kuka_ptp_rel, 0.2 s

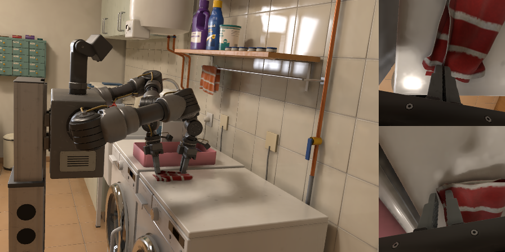R joints 105 -14 -113 65 -67 32 -8, 523 87 872, -12 9 -99, 0 -100 -9, 14. L joints 110 17 -109 134 -60 -8 27, 400 76 878, 16 -21 -96, 1 -98 21, 2. Torso joints 636. Base. Camera -46 -1429 1375, 35 92 -18, 94 -34 8

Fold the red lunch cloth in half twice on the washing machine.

R: PTP_REL {A1 -0.02, A2 -0.02, A3 -0.04, A4 -0.07, A5 0.01, A6 0.03, A7 -0.05}
L: PTP_REL {A1 0.00, A2 1.31, A3 -0.68, A4 0.61, A5 1.26, A6 -0.73, A7 -0.96}
L: GRIP(0.0)
